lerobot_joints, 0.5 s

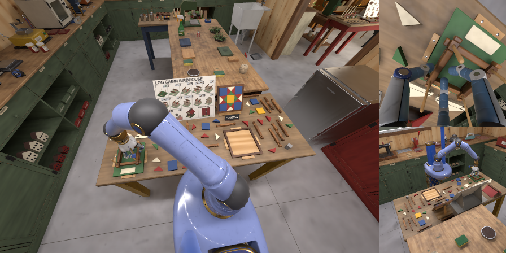R joints -51 46 5 90 -7 45 -30, 364 420 65, 2 -2 -100, 0 100 -2, 29, tips 0 -28 146, 15 13 144, -15 13 144. Torso joints 595. Base. Head -8 55. Camera 12 141 768, 57 -8 -82, -14 -99 0
{"j1.pos": -51.4, "j2.pos": 46.2, "j3.pos": 4.9, "j4.pos": 89.5, "j5.pos": -7.2, "j6.pos": 45.0, "j7.pos": -30.3, "grip.pos": 20, "thumb_x.pos": 0.0, "thumb_y.pos": -27.5, "thumb_z.pos": 146.1, "index_x.pos": 15.1, "index_y.pos": 12.7, "index_z.pos": 144.1, "middle_x.pos": -15.3, "middle_y.pos": 12.6, "middle_z.pos": 144.3, "t1.pos": 594.6, "forward.pos": 0.0, "left.pos": 0.0, "turn_left.pos": 0.0, "pan.pos": -8.0, "tilt.pos": 55.0}

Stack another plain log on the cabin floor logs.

{"j1.pos": -47.9, "j2.pos": 34.6, "j3.pos": 5.1, "j4.pos": 93.7, "j5.pos": -5.7, "j6.pos": 52.3, "j7.pos": -30.0, "grip.pos": 28, "thumb_x.pos": 0.0, "thumb_y.pos": -28.4, "thumb_z.pos": 146.6, "index_x.pos": 23.8, "index_y.pos": 14.2, "index_z.pos": 146.2, "middle_x.pos": -23.7, "middle_y.pos": 14.2, "middle_z.pos": 146.6, "t1.pos": 594.6, "forward.pos": 0.0, "left.pos": 0.1, "turn_left.pos": 0.0, "pan.pos": -8.1, "tilt.pos": 55.0}
